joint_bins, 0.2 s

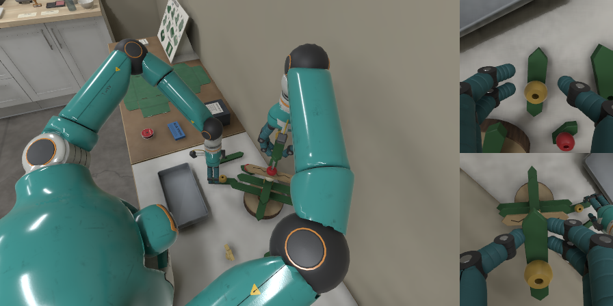R joints 120 32 -76 60 113 -104 -73, 492 -7 1197, -2 2 -100, -64 77 3, 20, tips 0 -20 145, 12 18 146, -12 18 147. L joints 111 60 -121 111 -75 49 116, 413 194 893, -2 -5 -100, 56 83 -5, 46, tips 0 32 145, 12 -31 147, -12 -31 147. Torso joints 487. Base. Camera 181 -255 1646, 35 52 -78, 85 -53 2

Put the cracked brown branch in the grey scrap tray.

130 127 129 124 128 125 126 11 128 128 128 128 128 128 128 128 128 132 127 132 127 134 134 123 82 128 124 128 128 132 128 128 132 128 128 128 128 128
